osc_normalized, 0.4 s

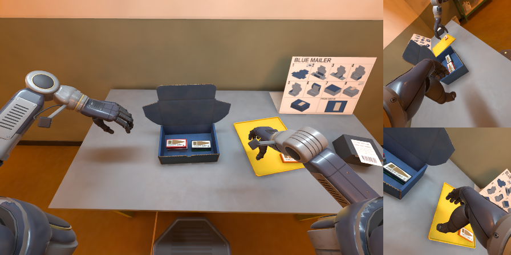R 407 -250 133, 0 0 -100, 100 4 0, 74, tips 15 2 124, 21 91 126, 4 91 126, -13 92 121, -28 93 108. L 438 268 203, 0 -14 -99, -2 99 -14, 51, tips 15 -14 124, 21 -80 125, 4 -81 125, -12 -81 122, -28 -83 109. Base. Head 0 53. Camera 107 0 656, 60 0 -80, 0 -100 0

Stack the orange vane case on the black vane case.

[0.026, -0.601, -0.025, 0.002, -0.013, -0.023, -0.54, 0.000, 0.000, 0.000, 0.000, 0.000, 0.000, 0.000, 0.000, 0.000, 0.000, 0.000, 0.000, 0.000, 0.000, 0.000, 0.001, -0.002, 0.000, 0.000, 0.000, 0.000, -0.08, 0.000, 0.000, 0.000, 0.000, 0.000, 0.000, 0.000, 0.000, 0.000, 0.000, 0.000, 0.000, 0.000, 0.000, 0.000, 0.000, 0.000, 0.000, 0.000, 0.000]
